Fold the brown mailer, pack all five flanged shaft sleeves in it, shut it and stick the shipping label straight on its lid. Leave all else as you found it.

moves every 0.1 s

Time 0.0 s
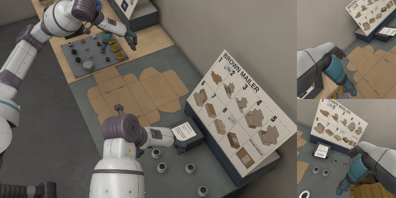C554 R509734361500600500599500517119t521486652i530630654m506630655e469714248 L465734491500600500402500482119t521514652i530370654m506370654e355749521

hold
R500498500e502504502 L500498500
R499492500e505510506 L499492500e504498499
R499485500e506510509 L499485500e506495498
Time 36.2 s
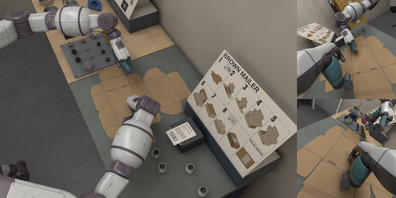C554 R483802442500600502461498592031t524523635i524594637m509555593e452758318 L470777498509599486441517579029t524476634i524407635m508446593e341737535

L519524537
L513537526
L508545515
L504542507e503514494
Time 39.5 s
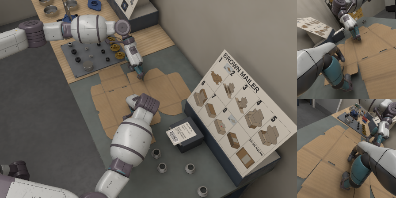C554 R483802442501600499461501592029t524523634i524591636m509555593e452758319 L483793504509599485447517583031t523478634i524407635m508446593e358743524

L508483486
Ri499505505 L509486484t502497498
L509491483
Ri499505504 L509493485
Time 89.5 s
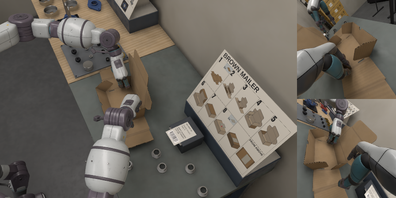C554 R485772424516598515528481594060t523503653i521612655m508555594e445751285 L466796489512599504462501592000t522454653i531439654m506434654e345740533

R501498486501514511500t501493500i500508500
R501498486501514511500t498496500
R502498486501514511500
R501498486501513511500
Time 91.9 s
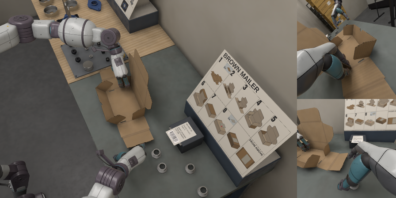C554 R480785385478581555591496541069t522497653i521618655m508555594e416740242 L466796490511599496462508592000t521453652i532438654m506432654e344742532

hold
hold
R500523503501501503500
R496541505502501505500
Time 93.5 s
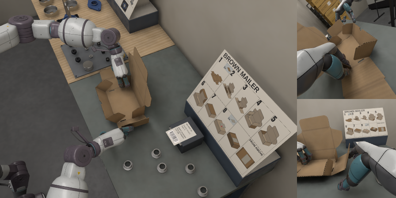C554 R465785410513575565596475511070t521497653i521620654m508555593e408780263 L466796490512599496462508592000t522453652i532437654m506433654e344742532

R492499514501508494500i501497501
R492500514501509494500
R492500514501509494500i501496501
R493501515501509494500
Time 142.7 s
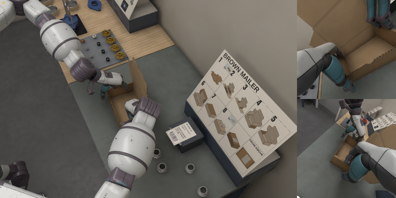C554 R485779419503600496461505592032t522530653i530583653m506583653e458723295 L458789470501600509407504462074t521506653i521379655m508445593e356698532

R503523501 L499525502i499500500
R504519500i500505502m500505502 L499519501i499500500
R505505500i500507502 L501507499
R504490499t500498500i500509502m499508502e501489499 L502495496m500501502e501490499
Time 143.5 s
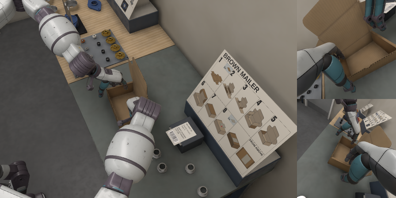C554 R487769414502600498477502597050t521524653i530595655m506594655e456718288 L457777465496600505407498463073t521506653i521379655m508446594e357692531

R505494481505518500500 L491466512499506499500t500496500i501505500
R505497482505518500500 L489479525499511499500t500492500i500508500
R505494483505518500500 L491486531498514498500t500490500i500509500
R504494482505518500500 L492493529497516497500t500490500i500510500
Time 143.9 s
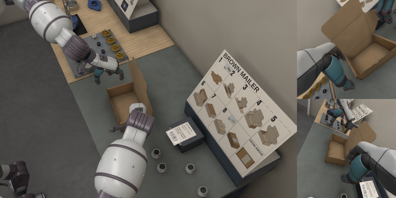C554 R489766406502600505504495600048t521524653i530593655m505593654e449716274 L453767475499600504402500479059t521497654i521389655m508446594e342688537

R504495480505518500500 L493496528498518496500t500490500i500511497e459504514
R505495480505518501500 L493496527498518496500t501491497i501511491
R505495481505518501500 L493496527498518496500t501490491i502510486
R505495483504517500500 L494497527497518497500t501491486i502507486
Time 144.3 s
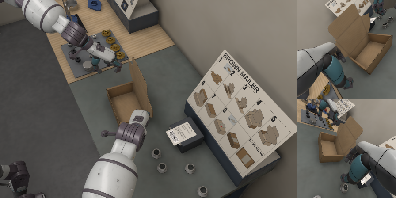C554 R491764398504599512532488594048t521524653i530592655m505593654e442715262 L451765487506600502400506507038t522484648i523404643m508446594e325689543

R502497489502510500500 L494497528497517497500t502491483i501503492
R501500496501503500500e497499495 L494496528498517496500t501495489i501502494e474503504
Re500499499 L494497528498518496500t501495493i500500501m500500499e477505504
L495497527497516497500i500501502m501500496e481509504
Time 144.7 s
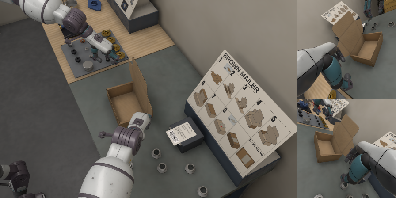C554 R491763396505599513537486592048t521524653i530592655m505593654e439714259 L449763499512599497406512532029t524476634i524406638m508446593e314691545

R500499501 L497497517498510498500t500501502i500501500m500500499
Lt500501502i501503497m500500498
L500501500m500500497
hold
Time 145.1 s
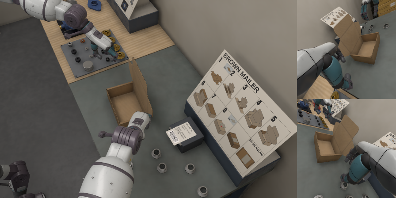C554 R491763396505599513537486592048t521524653i530592655m505593654e439714259 L448763501513599495408514538029t524476635i525409636m508445589e311693546

Lt500500498i500498500m500500503
hold
L499500500
L498499499
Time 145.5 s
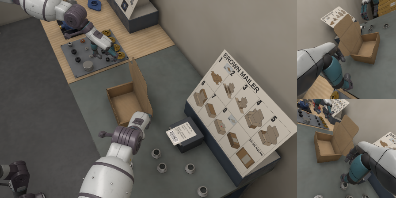C554 R491763396505599513537486592048t521524653i530592655m505593654e439714259 L448762501512599495408513537029t524476634i525407636m508445593e311693546

L498499499
L499500500
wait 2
Lt500501501i500499502m500500501
Lt501506509i499491511m500499511
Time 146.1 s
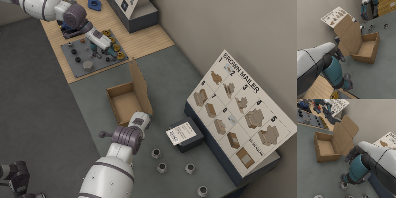C554 R491763396505599513537486592048t521524653i530592655m505593654e439714259 L447762501512599495408513537030t524476634i525407636m508445593e311693546

Lt501515518i501477518m498484540
Lt499528518i503464513m497450557
Lt500529510i505474505m498435547
Lt498521501i505492501m500448521
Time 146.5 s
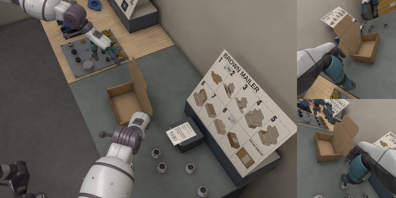C554 R491763396505599513537486592048t521524653i530592655m505593654e439714259 L447762501512599495408513537096t524503654i527371653m505403652e311693546

Lt498510498i503500500
Lt498504499i501500500m500485499
hold
hold
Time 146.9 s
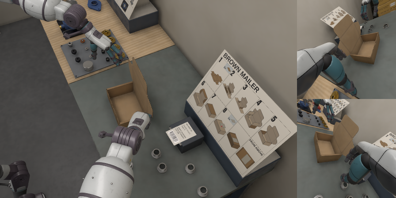C554 R491763396505599513537486592048t521524653i530592655m505593654e439714259 L447762501512599495408513537119t522513652i529375655m506372655e311693546

R507507496498496500500t500501500i500499500m500499500 Li500498499m500501500
R514513493497491500500t500503500i500498500 Lt499496501i500502500m500506500
R518517491497487500500t500507499i500496499m500498499 Lt499493501i500504499m500509500
R521518490496486501500t499500500i500499500m500499500 Lt499490501i501505499m500511500
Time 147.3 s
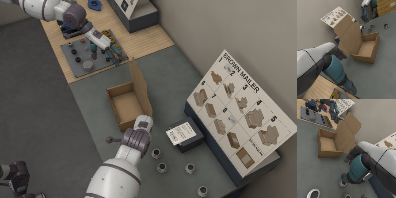C554 R496768393504599510525490596044t522527653i530590654m505592654e440715261 L447762501512599495408513537111t521510653i529379656m506376654e311693546

R521519489495486501500t500498500i500501500 Lt500490500i501504498m500511500
R520518490496485500500 Lt500490500i500506499m500511500
R520518489496485500500 Lt500489500i500508500m500511500
R520518490495486501500 Lt500489500i500510500m500511500
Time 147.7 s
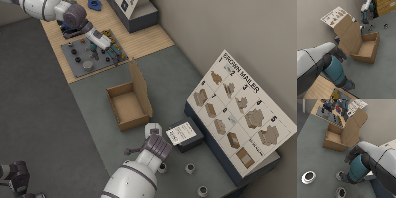C554 R505776388501600504503496600046t521525653i530591654m505591654e444719267 L447762501512599495408513537088t521497653i530387655m506390654e311693546

R518516491496488500500 Lt500489500i500511500m500511500
R514512494497491500500 Lt500489500i500511500m500511500
R507507496498495500500 Lt500490500i500511500m500510500
Lt500490500i500510500m500505500
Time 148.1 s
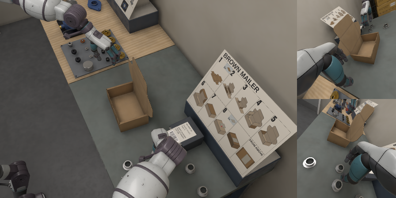C554 R510781385500600500489500599046t521525653i530591654m505591654e447722272 L448762501512599495408513537060t521483653i530401655m506404655e311693546

Lt500498500i500505500m500504500
Lt500498500i500503500
Lt500502500m500501500
Lt500496500i500504500m500501500
Lt500499500i500501500
Lt500498500i500501500
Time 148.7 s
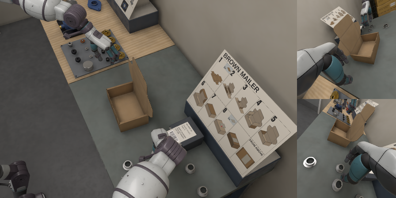C554 R510781384500600500489500599046t521525653i530591654m505591654e447722272 L447762501512599495408513537049t521478653i530409655m506408654e311693546

Lt500499500i500499500
Lm500499500
hold
Lt500499500
R499506504e502498503
R496516511
R494525514 L501500500
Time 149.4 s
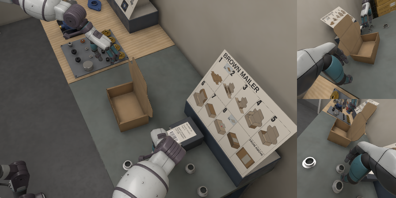C554 R510784387500600500489500599046t521525653i530591654m505591654e448722274 L447762501512599495408513537049t521477653i530408655m506407655e311693546

R495532511 L501500500
R497529506
R499520502
R500511500
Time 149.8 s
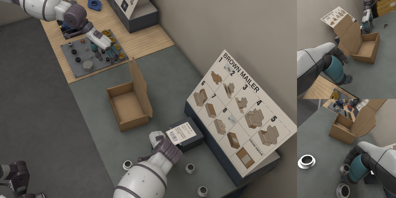C554 R508796390500600500489500599046t521525653i530591654m505591654e448727276 L448762501512599495408513537049t521477653i530408655m506407655e311693546

hold
R499501500
Rt500501500i500499500m500498500
Rt500505500i500496500m500495500
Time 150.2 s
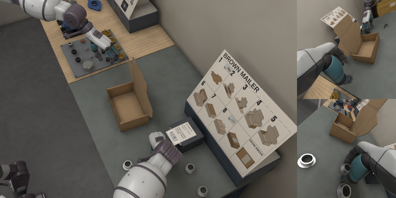C554 R508797390500600500489500599045t521525653i530591654m505591654e448727276 L448762501512599495408513537049t521477653i530408655m506407655e311693546

hold
Rt500504500i500496500m500495500
Rt500504500i500496500m500495500
Ri500496500m500495500
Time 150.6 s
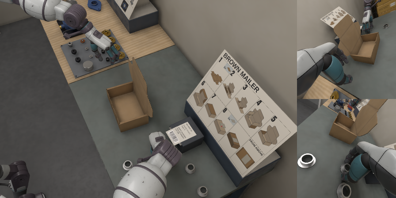C554 R508797390500600500489500599035t522530653i530586654m506584654e448727276 L448762501512599495408513537049t521477653i530408655m506407655e311693546

Rt500504500i500496500m500495500
Rt500504500i500496500m500501500
Rt500499500i500496500
Ri500496500
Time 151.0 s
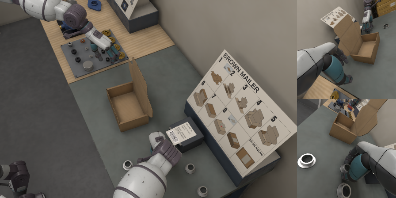C554 R508797390500600500489500599029t522533653i530582655m505583655e448727276 L448762501512599495408513537049t521477653i530408655m506407655e311693546

Rt500501500i500499500m500499500
Rt500506499i500498499m500497499
Rt500507499
Ri500498499
Rt500506498i500497499m500497499
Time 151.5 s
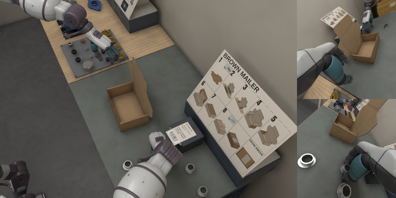C554 R508797390500600500489500599028t522533653i530580654m505583654e448727276 L448762501512599495408513537049t521477653i530408655m506407655e311693546

Rt500507498i500496499
Rt500508498i500495499m501496499
R500498500
R500487500e501492499
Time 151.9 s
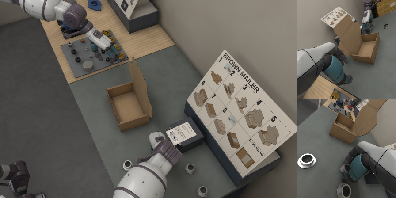C554 R508797390500600500489500599027t521534653i530580654m506583655e448727276 L448762501512599495408513537049t521477653i530408655m506407655e311693546

R500474500t501508499e501487497
R500459500t501509499e502484498
R498452501t501510498i499494498m500495498e501483497
R490453507500501500500t501511497e501483497
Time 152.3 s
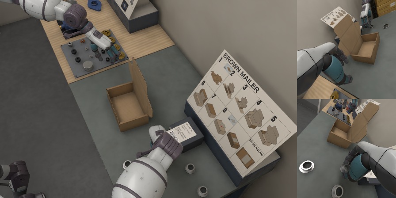C554 R508781390501600500489500599026t521534653i530580654m506583655e449721274 L448762501512599495408513537049t521477653i530408655m506407655e311693546

R479464514499503500500
R468479522499505500500t501510498i500493499m500496499
R460492528500506501500
R458499533500506501500e503497505
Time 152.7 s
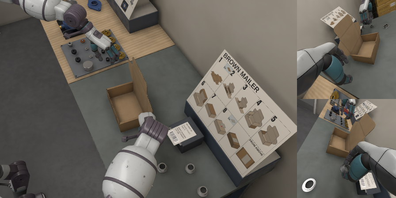C554 R495771399500600499496501600025t521535653i530580654m506581654e449717274 L448762501512599495408513537049t521477653i530408655m506407655e311693546

R462499538501506500500e507496513
R470498544501507500500e511498523
R476499547500507500500e514500531
R479497549500506500500e515499536
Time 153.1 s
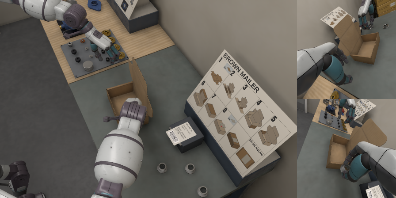C554 R482770418500600499507501600025t521535653i530579655m506581654e454716284 L448762501512599495408513537049t521477653i530408655m506407655e311693546

R480501548501506500500e514500539
R483511543501505500500
R486524534501504500500
R492539519
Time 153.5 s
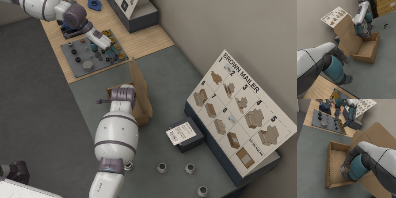C554 R475775437499600499514501599025t521535653i530579655m506581654e459718299 L448762501512599495408513537049t521477653i530408655m506407655e311693546

R498547506501501499500e499520506
R501542499e497518500
R501531498e497514498
R500521499e498510499
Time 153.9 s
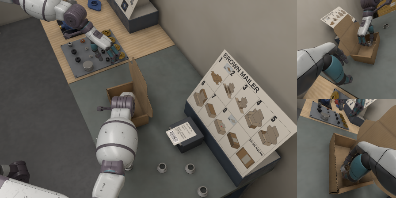C554 R475793439500600499515501599025t521535653i530579655m506581654e459726301 L448762501512599495408513537049t521477653i530408655m506407655e311693546

R500514500500500500500t501508498i500495498m500497499e499506499
R500507499t500503500i500498500m500499500
Rt500499500i500501500m500501500
hold
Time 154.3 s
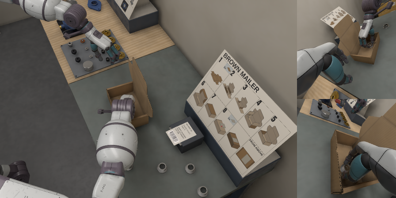C554 R474796439500600500515500599026t521534654i530580655m506581654e458727301 L448762501512599495408513537049t521477653i530408655m506407655e311693546

Ri500501500m500502500
Rt500499500i500501500
Rt500497500i500503500m500504501
Rt500493500i500508500m500508501
Rt500495500m500510501
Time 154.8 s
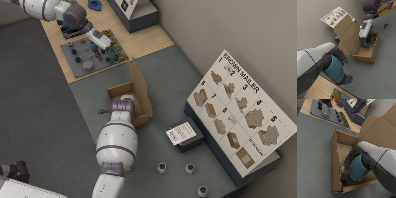C554 R474796438500600500515500599037t521529653i530586655m506587654e458727301 L448762501512599495408513537049t521477653i530408655m506407655e311693546

Ri500504500
Rm500501500
Rm500498500
R500498500m500497500
R500488500
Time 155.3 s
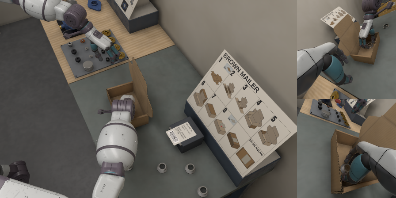C554 R474796438500600499515501599041t521527653i530588655m506589655e458727301 L448762501512599495408513537049t521477653i530408655m506407655e311693546

R500476500
R500464500
R501458498t500499500i500502500m500502500e502480496
R503461487500500501500t500498500i500503500m500503500e499480486
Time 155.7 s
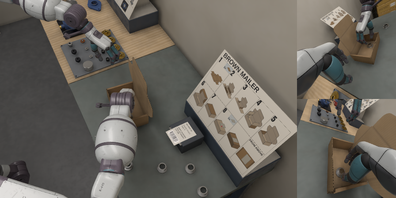C554 R475782438500600500515500599041t521527653i530589655m506589655e459721300 L448762501512599495408513537049t521477653i530408655m506407655e311693546

R505471473500500503500e495484476
R509487461500500504500
R512499454501500505500
R511507451501500506500
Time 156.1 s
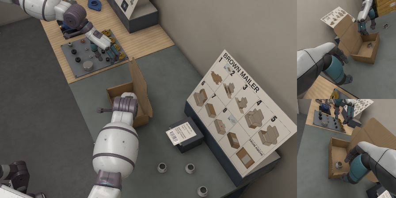C554 R477775423496600501515500599046t521525653i530591655m506591655e455718286 L448762501512599495408513537049t521477653i530408655m506407655e311693546

R511507451500500505500e482501460
R511507452500500505500e482498464
R511507452500500505500e481499465
R512507452500500505500e481499468
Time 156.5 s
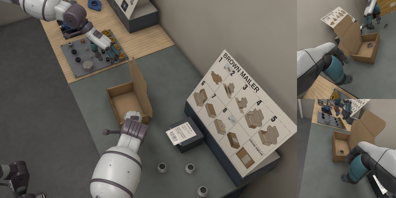C554 R481777401489599502515500599046t521525653i530591655m506591655e446718269 L448762501512599495408514537049t521477653i530408655m506407655e311693546

R512507452500500505500e481499470
R511506454500500505500e482497473
R509507457500500505500
R508504467500500504500
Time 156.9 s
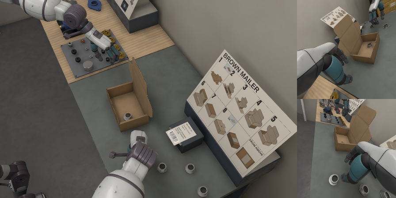C554 R484780381482598503515500599046t521525653i530591655m506591655e437717257 L448762501512599495408513537049t521477653i530408655m506407655e311693546

R505503478
R503502489499500501500
hold
hold
